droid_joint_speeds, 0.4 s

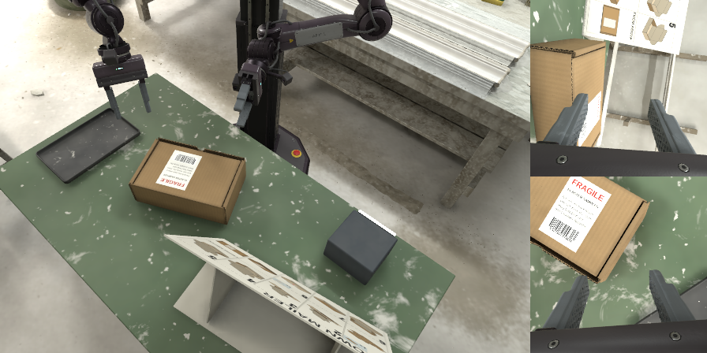R joints 85 59 -100 112 -53 -15 105, 511 -186 1010, 36 23 -91, 53 -85 0, 60. L joints 2 29 -76 109 71 -18 101, 434 61 978, 98 -6 -21, 21 -1 98, 60. Torso joints 850. Base. Camera 1128 254 1690, -59 -10 -80, -21 98 3

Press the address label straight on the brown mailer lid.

[0.00, -0.01, 0.00, 0.00, 0.00, 0.00, 0.00, 0.45, 0.00, 0.00, 0.00, 0.00, 0.00, 0.00, 0.00, 0.46, 0.000, 0.000, 0.000, 0.000]
